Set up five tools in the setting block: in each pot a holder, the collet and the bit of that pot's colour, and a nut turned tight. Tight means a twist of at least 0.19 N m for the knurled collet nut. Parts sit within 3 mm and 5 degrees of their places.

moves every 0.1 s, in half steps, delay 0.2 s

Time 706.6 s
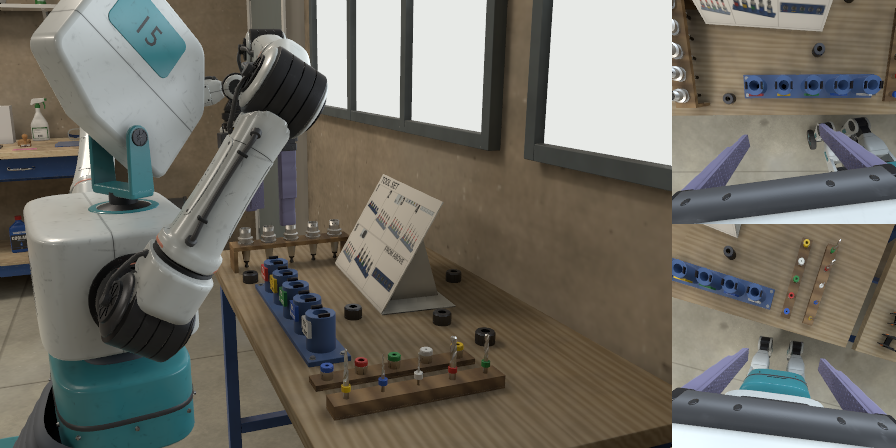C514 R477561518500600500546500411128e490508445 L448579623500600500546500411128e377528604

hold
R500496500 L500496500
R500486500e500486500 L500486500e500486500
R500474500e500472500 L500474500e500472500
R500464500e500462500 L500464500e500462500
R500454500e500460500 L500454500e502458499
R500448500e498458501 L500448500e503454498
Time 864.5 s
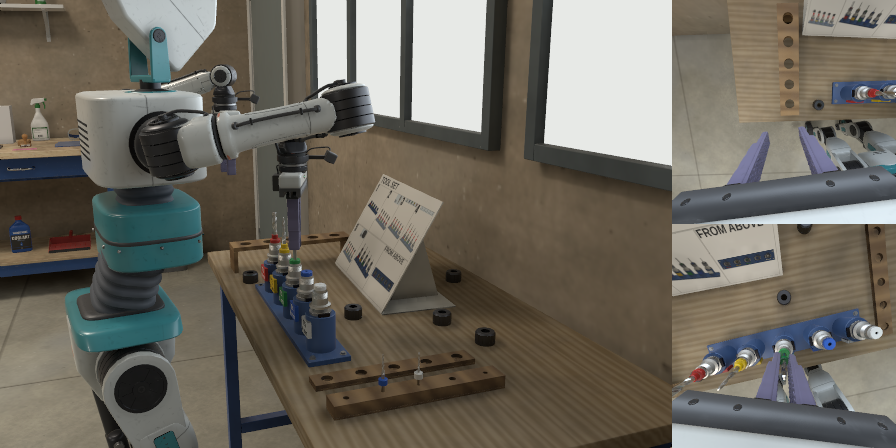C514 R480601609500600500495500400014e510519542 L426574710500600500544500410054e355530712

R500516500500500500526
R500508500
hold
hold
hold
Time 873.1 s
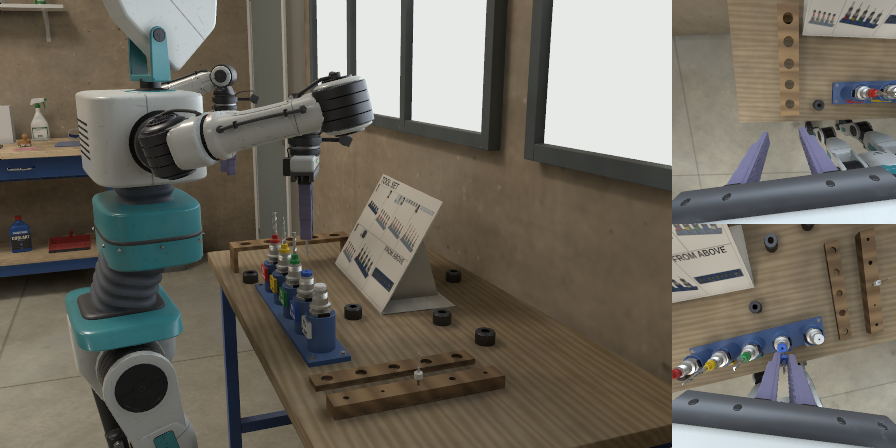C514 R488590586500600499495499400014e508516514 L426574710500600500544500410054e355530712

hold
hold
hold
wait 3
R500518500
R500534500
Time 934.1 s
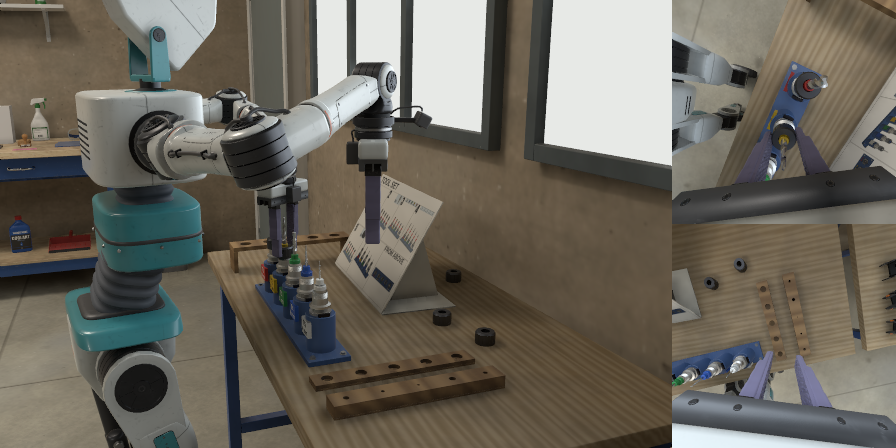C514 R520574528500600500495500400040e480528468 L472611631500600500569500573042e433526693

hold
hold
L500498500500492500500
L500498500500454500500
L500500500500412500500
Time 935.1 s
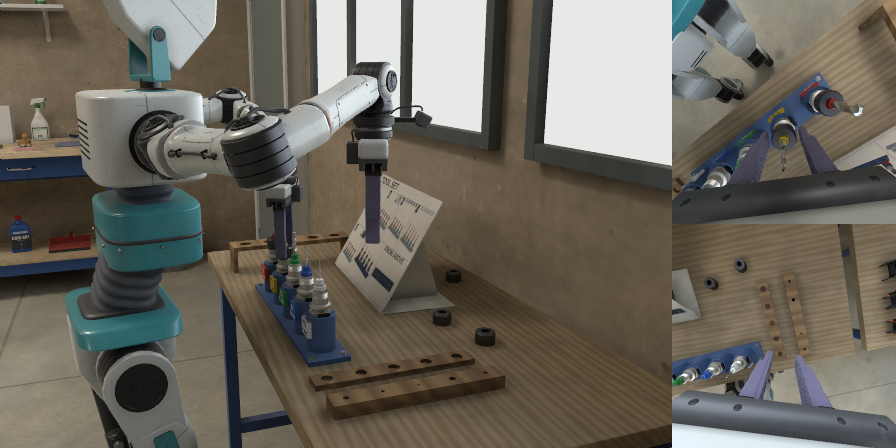C514 R520574528500600500495500400040e480528468 L472611631500600500508500600054e433527693

L500500500500392500500
L500500500501392501500e504492496
L500500500501392501500
L500500500500392500500
L500500500500392500500
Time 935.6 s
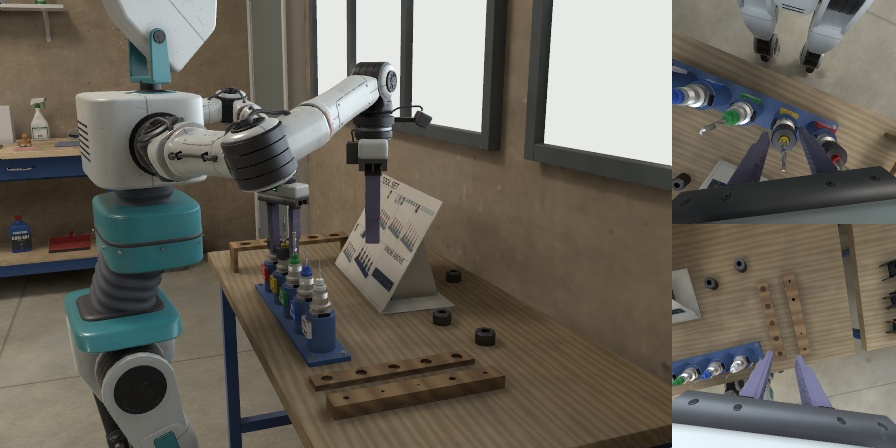C514 R520574528500600500495500400040e480528468 L472611631500600500418500557054e433526693

L500500500500392500500e500496500
L500500500500392500500
L500500500500392500500
L500500500500392500500e501494499
L500500500500392500500
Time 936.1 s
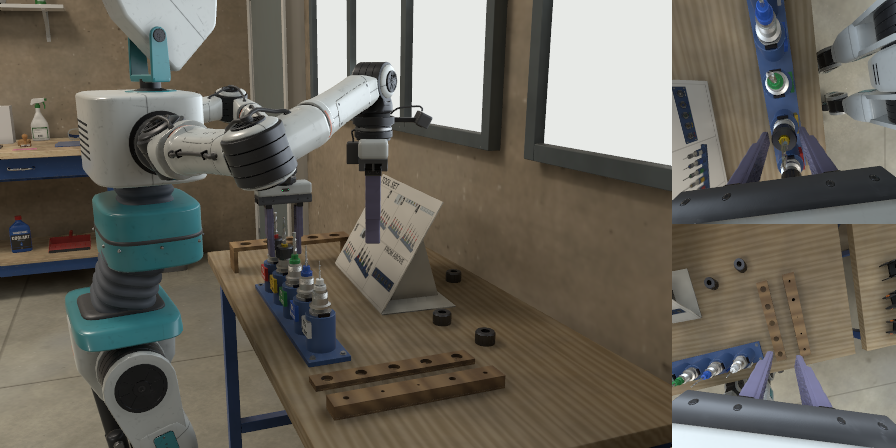C514 R520574528500600500495500400040e480528468 L472611631500600500409500458054e433525693

L500500500500392500500
L500502500500392500500e501494496
L500500500500392500500
L499498499500392500500
L500498500500392500500
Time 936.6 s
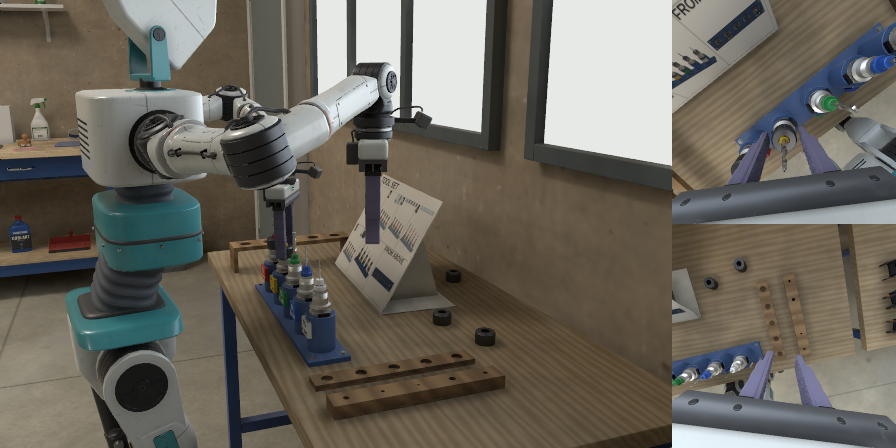C514 R520574528500600500495500400040e480528468 L472612631500600500490500400054e433524693

L500502500500392500500e501494499
L500502500500398500500
L500500500500438500500
L500500500500480500500
hold
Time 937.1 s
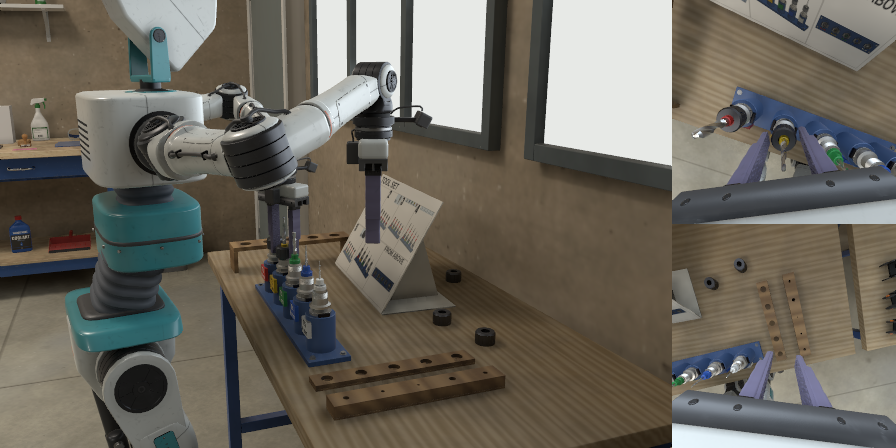C514 R520574528500600500495500400040e480528468 L472611631500600501580500440054e434523692

L500500500499500499460
L500500500499500499460
L500500500500500500460
L500500500500500500460
L500500500500500500490
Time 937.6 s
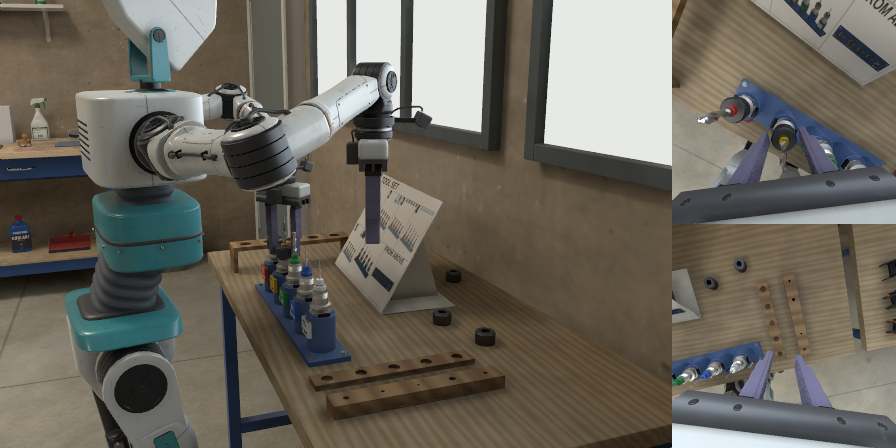C514 R520574528500600500495500400040e480528468 L472611631500600500585500448051e433523693

L500500500500500500490
L500500500500500500490
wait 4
L500500500500546500500
L500500500501594501500e503500497
L500500500501608501500
L500500500500608500500
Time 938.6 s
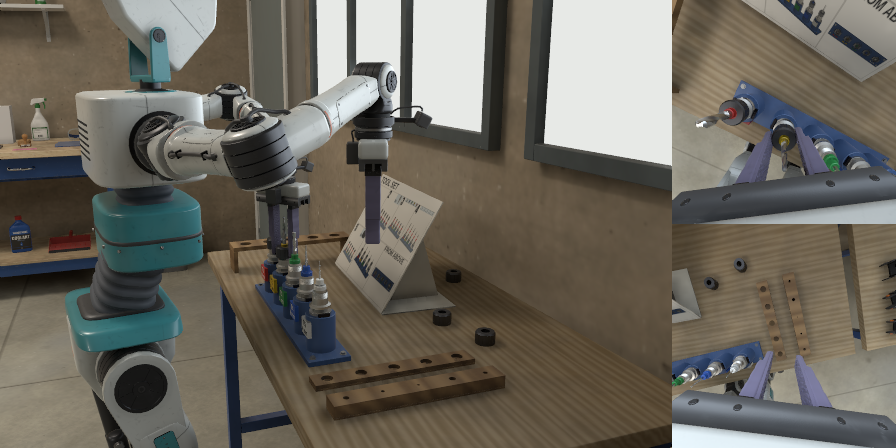C514 R520574528500600500495500400040e480528468 L472611631500600500577500436041e433524693

L500500500500608500500e500502500
L500500500501608501500
L500500500501608501500
L500500500500608500500e501500499
L500500500500608500500
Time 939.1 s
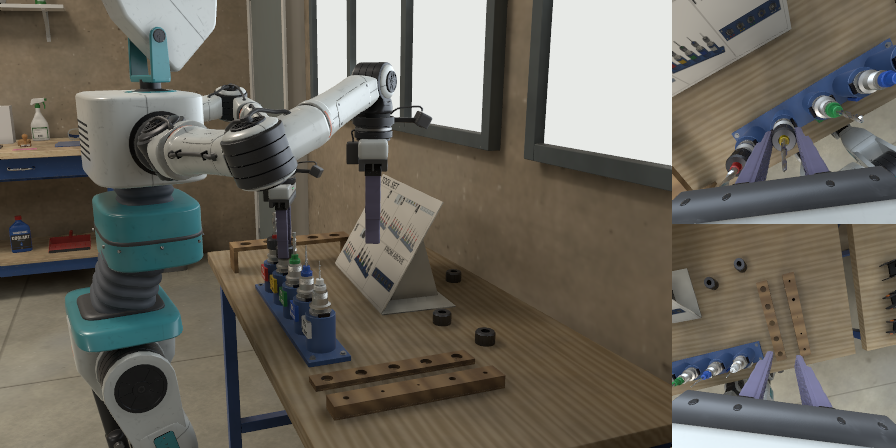C514 R520574528500600500495500400040e480528468 L472612631500600500484500401041e433524693

L500500500500610500500
L500500500500610500500e501502499
L500500500501608499500
L500500500501608499500
L500500500500608500500e500500500
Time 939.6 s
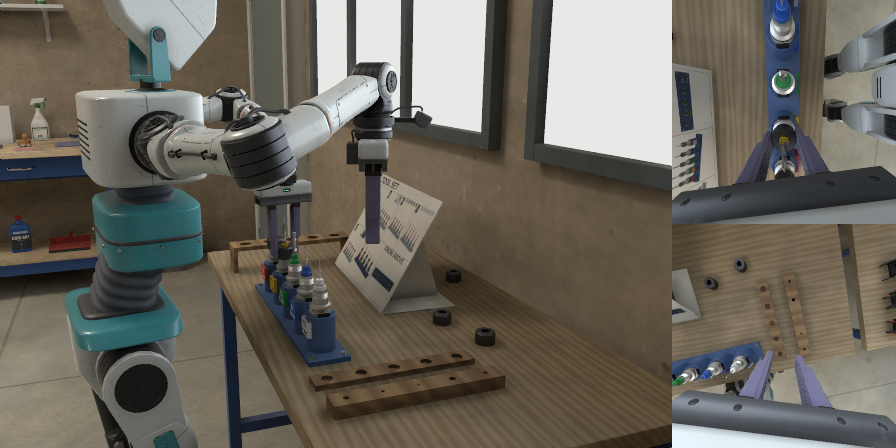C514 R520574528500600500495500400040e480528468 L472612631500600500406500465041e433525693

L500500500500608500500
L500500500501608499500
L500500500500608500500e500500500
L501500501500610500500
L500500500500610500500
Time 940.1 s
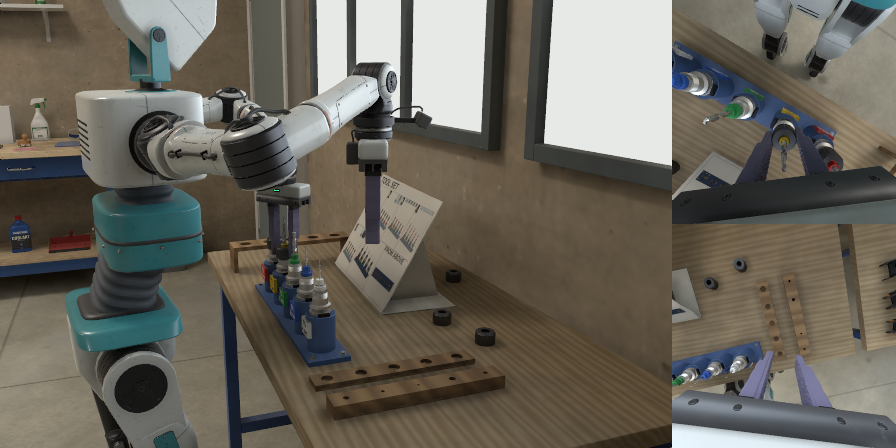C514 R520574528500600500495500400040e480528468 L472612631500600500422500563041e433526693

L500500500500608500500e500498500
L500500500500608500500
L500500500500608500500
L500500500500608500500e500500500
L500500500500600500513
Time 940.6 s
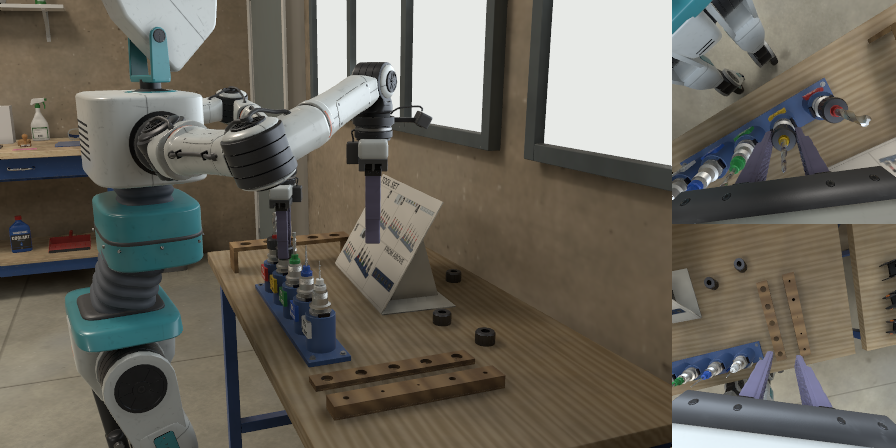C514 R520574528500600500495500400040e480528468 L472612631500600500515500599041e433526693

L500500500500562500500
L500500500500522500500
hold
hold
hold
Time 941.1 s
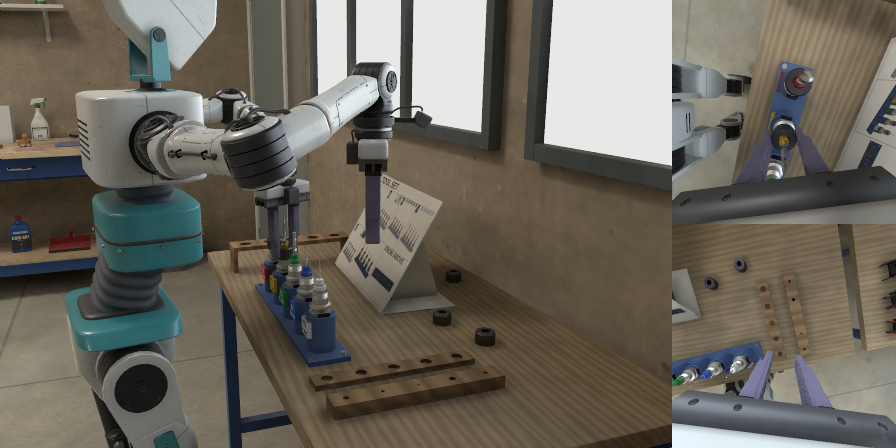C514 R520574528500600500495500400040e480528468 L472612631500600500575500566051e433527693

L500500500499492501500
L500500500500454500500
L500500500500412500500e499498501
L501500499500394500500
L501500501500392500500e500496500
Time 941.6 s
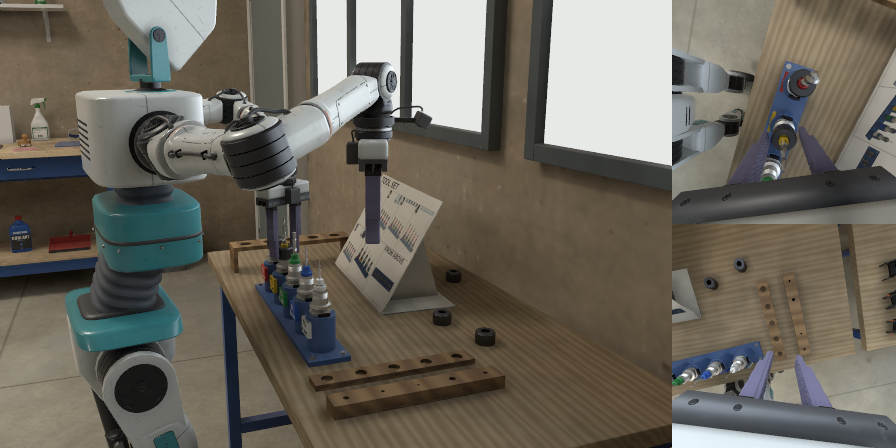C514 R520574528500600500495500400040e480528468 L472612631500600500564500577054e433527693

L500500500500392500500
L500500500500392500500
L500500500500392500500e500496500
L500500500501392499500
L500500500501392499500
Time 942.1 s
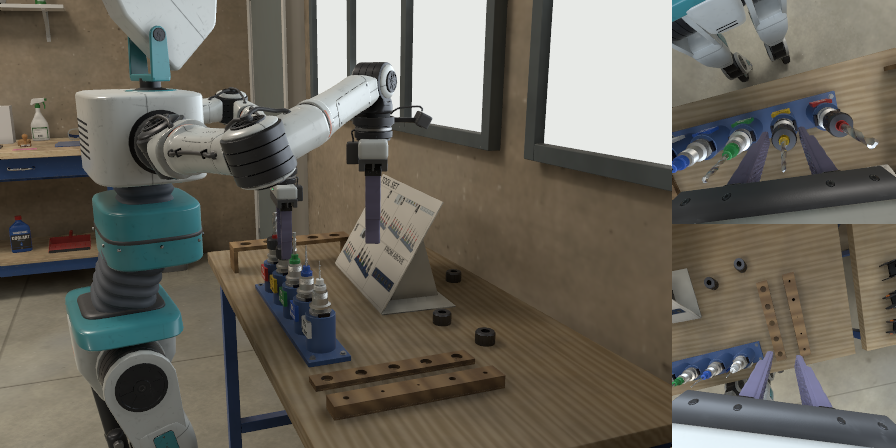C514 R520574528500600500495500400040e480528468 L472612631500600500467500595054e433527693

L500500500500392500500e501496496
L500500500499392501500
L501498499500392500500
L500500500500392500500e501492499
L499502499500392500500
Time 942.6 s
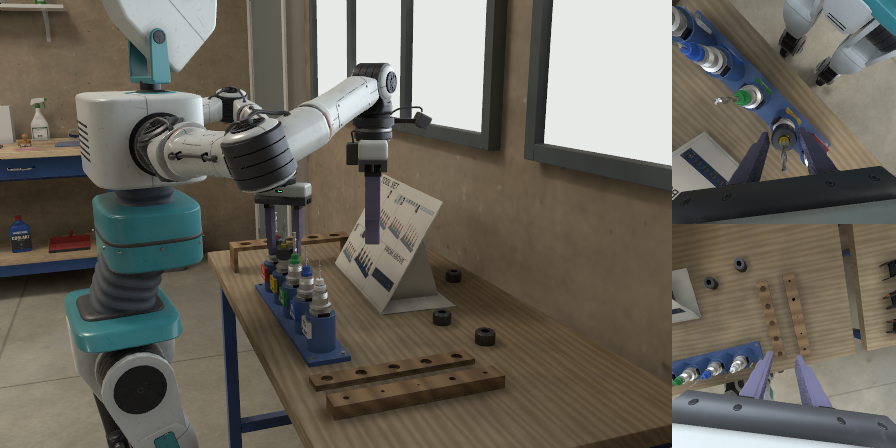C514 R520574528500600500495500400040e480529468 L472612631500600500402500520054e433526693

L500500500500390500500
L499500501500392500500
L499500501500392500500e499498501
L500500500500392500500
L501500499500392500500e501496499
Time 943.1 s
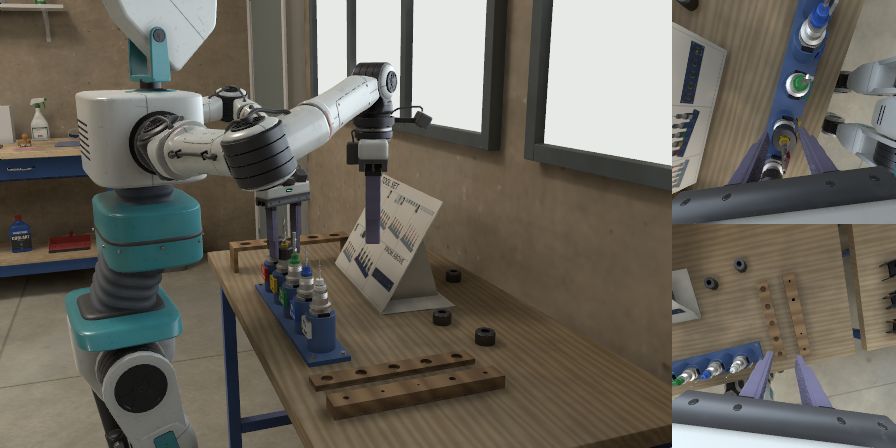C514 R520574528500600500495500400040e480528468 L472612631500600500434500425054e433525693

L500500500500392500500
L500500500500392500500e499494501
L500500500499400501500
L500500500500438500500
L500500500500478500500
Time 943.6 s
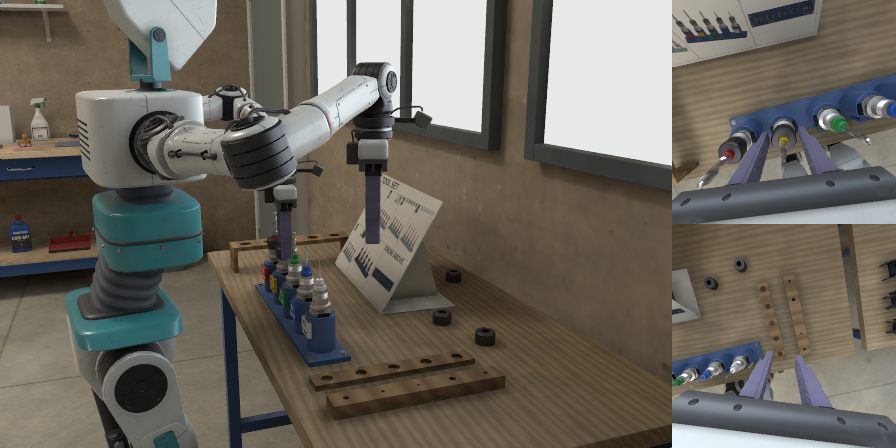C514 R520574528500600500495500400040e480528468 L472612631500600500531500405054e434524692

hold
L500500500500500500460
L500500500500500500460
L500500500500502500460
L500500500500502500460
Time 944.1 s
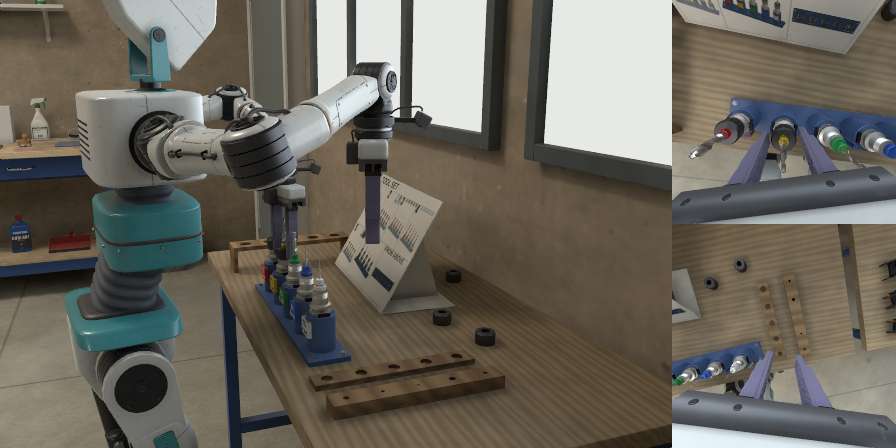C514 R520574528500600500495500400040e480528468 L472612631500600500557500418054e434524692

L500500500500500500490
L500500500500500500490
L500500500500500500490
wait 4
L500500500500546500500e499496501
L500500500500592500500
L500500500500608500500
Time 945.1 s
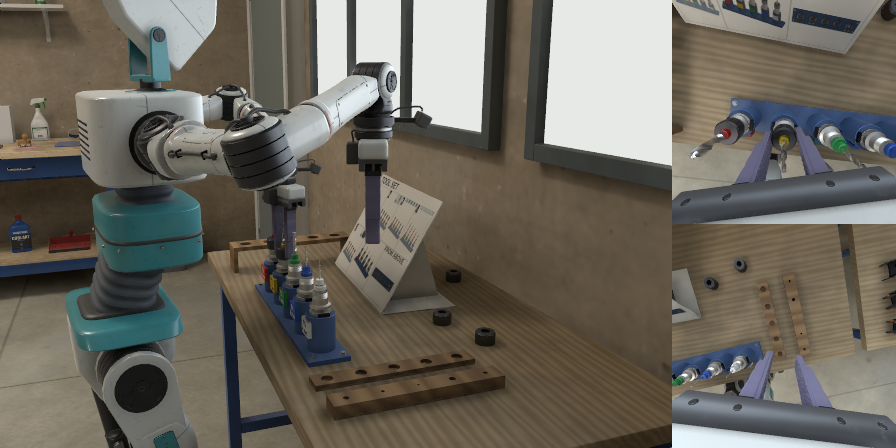C514 R520574528500600500495500400040e480528468 L472612631500600500556500417042e434524692

L500500500500608500500e500502500
L500500500500608500500
L500500500500608500500
L500500500500608500500e500500500
L500500500500608500500
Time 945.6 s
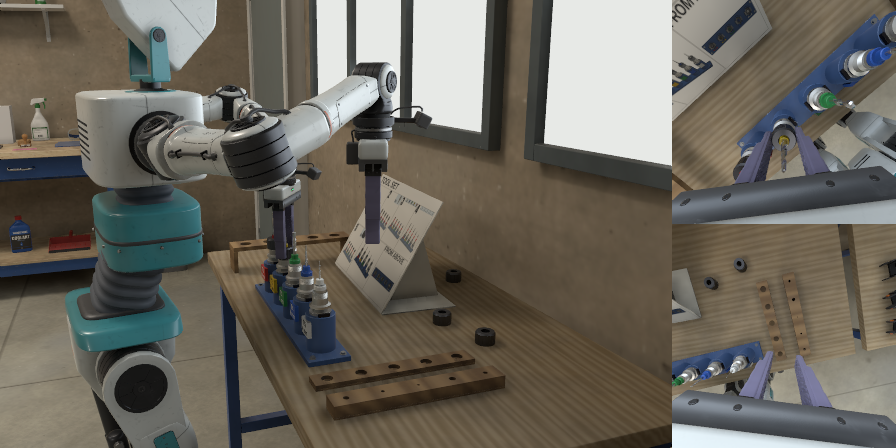C514 R520574528500600500495500400040e480528468 L472612631500600500464500407042e433525693

L500500500500610500500
L500500500500610500500e499500501
L500500500500608500500
L500500500500608500500
L500500500500608500500e500502500
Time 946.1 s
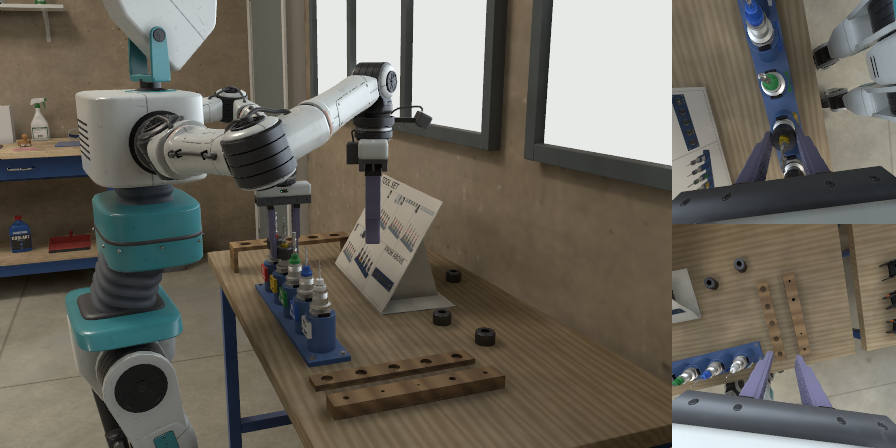C514 R520574528500600500495500400040e480528468 L472612631500600500401500485042e433525693

L500500500501608501500
L500500500501608501500
L500500500500608500500e500500500
L500500500500610500500
L500500500500610500500
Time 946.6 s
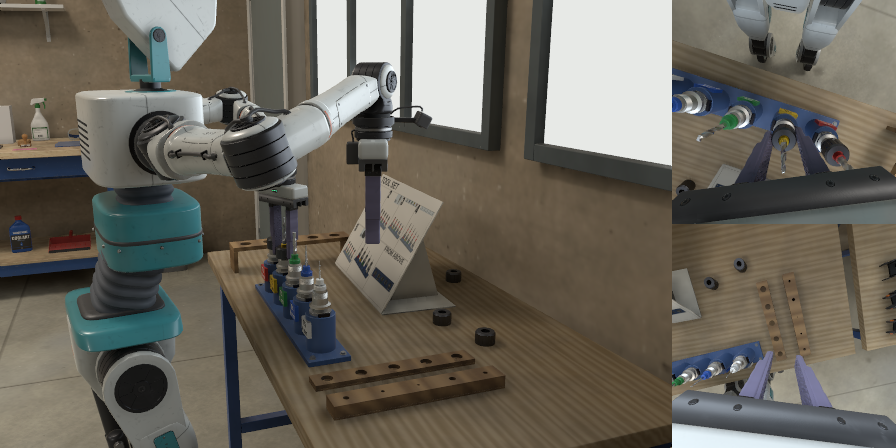C514 R520574528500600500495500400040e480528468 L472612631500600500437500577042e433527693

L500500500500608500500e500498500
L500500500500608500500
L500500500500608500500
L500500500500600500512
L500500500500562500500e501498499
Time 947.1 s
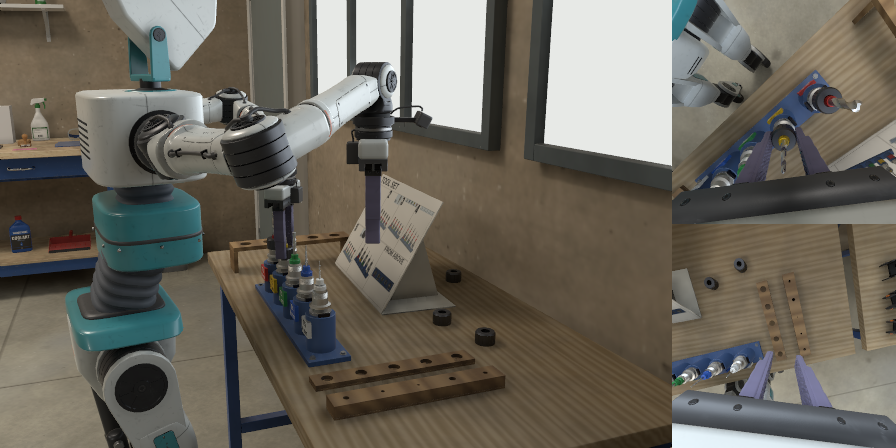C514 R520574528500600500495500400040e480528468 L472612631500600500535500594042e433527693

L500500500500522500500
hold
hold
hold
L500500500501492499500
